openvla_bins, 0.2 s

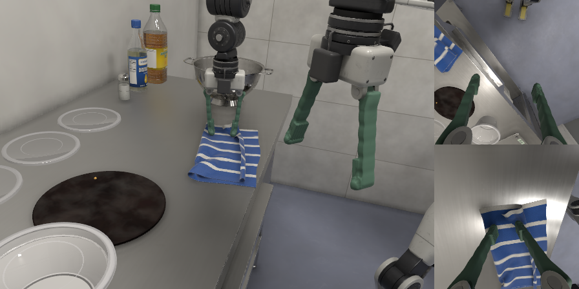R 15 -40 989, -3 90 44, 100 6 -5, 42. L 154 17 522, -7 89 45, 47 42 -78, 124. Camera 421, 7 -89 -45

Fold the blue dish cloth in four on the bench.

128 128 128 128 128 128 101 128 128 128 128 128 128 255
